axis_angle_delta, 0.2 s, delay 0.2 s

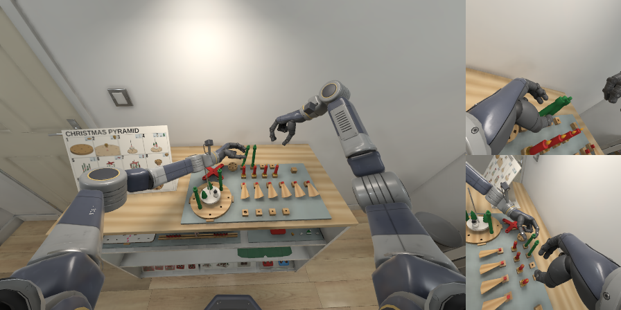R 634 -187 231, -16 14 -98, 67 74 0, 32, tips 14 24 124, 24 70 125, 7 70 125, -10 40 66, -21 39 59. L 679 -45 120, -1 -97 -26, -100 1 0, 32, tips 15 -24 124, 24 -71 125, 6 -70 125, -10 -40 66, -22 -39 59. Base. Camera 119 0 614, 74 1 -67, 1 -100 0

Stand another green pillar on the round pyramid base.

right position: 0.0 0.0 0.0; thumb: 0.0 0.1 0.0; index: 0.0 -0.1 0.0; middle: 0.0 0.0 0.0; ring: 0.0 0.0 -0.1; little: 0.0 0.0 0.0
left position: -0.1 -1.0 -0.1; gripper: 3.2; thumb: 0.0 0.0 0.0; index: 0.0 0.0 0.0; middle: 0.0 0.1 0.0; ring: 0.0 0.0 0.0; little: 0.0 0.0 0.0
base: 0.0 0.0 0.0
